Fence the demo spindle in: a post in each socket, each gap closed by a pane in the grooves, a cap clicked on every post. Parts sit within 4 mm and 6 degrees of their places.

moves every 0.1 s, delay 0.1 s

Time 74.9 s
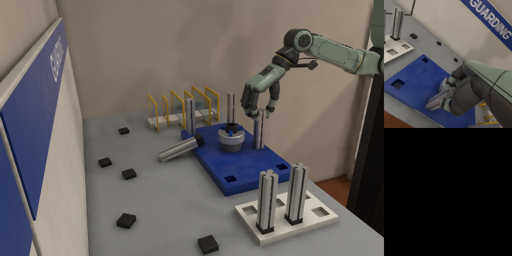C524 R552591483497600501406497466024t520534648i528577650m505577650r484572646e663556512

R500503500
hold
hold
R500500500
hold
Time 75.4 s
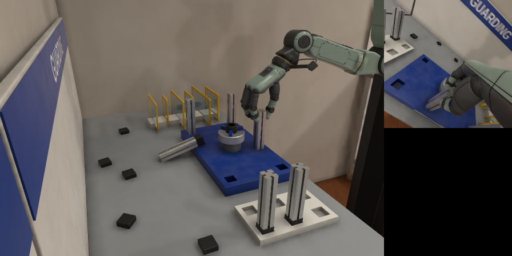C524 R552591483497600501406497466024t520534648i528577650m505578650r484572646e663556512

hold
R500500500
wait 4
Rt502521494
Rt501510497i500493498m500496498
Rt500499500i500501500m500500501
Rm500501500r500501500
Ri500501500
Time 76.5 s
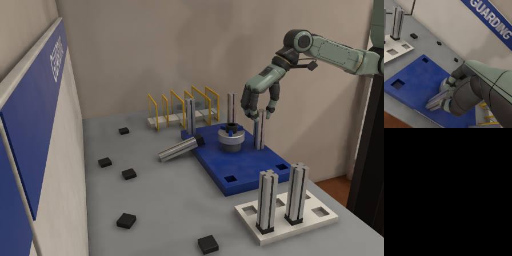C524 R552591483497600501406498466028t520532648i528579650m505579651r484572646e663556512

Rt500500499i500501500m500501499r500502500
Rt500499500i500501500m500502500r500503500
Rt500495500i500506500m500506500r500506500
Rt500491501i500509500m500509500r500510500
Ri500509500m500509500r500514500
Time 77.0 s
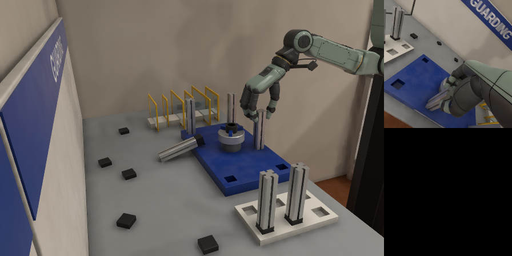C524 R552591483497600501406498466038t520528648i528584650m505585650r484578646e663556512

hold
Ri499502500r500507500
hold
hold
